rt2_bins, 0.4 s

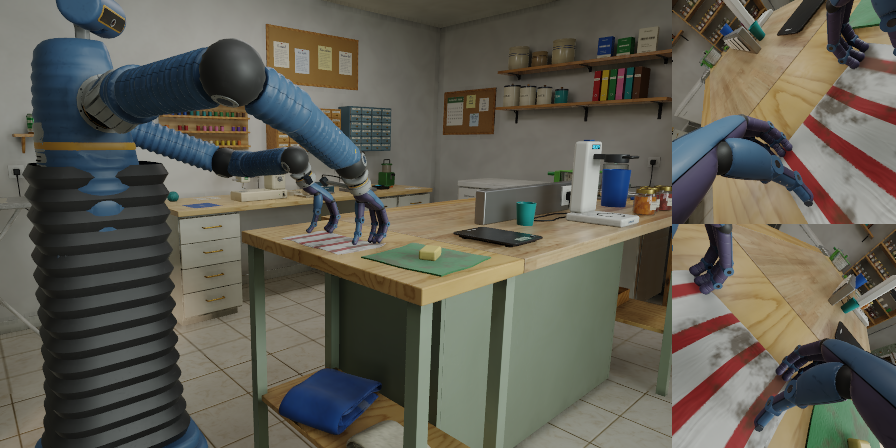R 568 -582 932, -10 -1 -99, 99 11 -10, 60, tips 15 3 144, 23 79 142, 6 79 142, -11 80 138. L 564 -374 932, -10 1 -99, -98 15 10, 60, tips 15 -4 143, 23 -79 142, 6 -79 142, -11 -80 138. Camera -319 -1562 1210, 62 77 -17, 78 -62 0

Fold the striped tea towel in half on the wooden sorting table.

0 128 117 128 126 127 115 122 128 128 128 128 128 128 128 128 128 128 128 128 128 135 128 128 128 140 125 128 128 128 128 128 128 128 128 128 128 128 128
